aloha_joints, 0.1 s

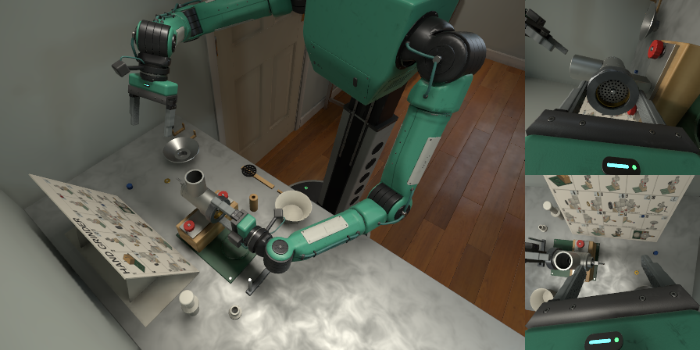R joints 69 36 -60 102 63 -86 27, 672 -132 344, 40 22 -89, 50 -87 1, 93. L joints 15 13 -11 83 102 -66 8, 616 79 160, 26 -96 -1, -4 -1 -100, 78. Torso joints 821. Base. Camera 788 507 864, -38 -51 -77, -81 58 2
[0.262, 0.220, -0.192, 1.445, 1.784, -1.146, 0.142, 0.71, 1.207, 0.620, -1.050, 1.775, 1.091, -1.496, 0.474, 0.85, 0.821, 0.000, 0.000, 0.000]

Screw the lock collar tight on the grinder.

[0.260, 0.201, -0.168, 1.445, 1.754, -1.182, -0.318, 0.62, 1.207, 0.620, -1.050, 1.776, 1.091, -1.497, 0.474, 0.85, 0.821, 0.000, 0.000, 0.000]
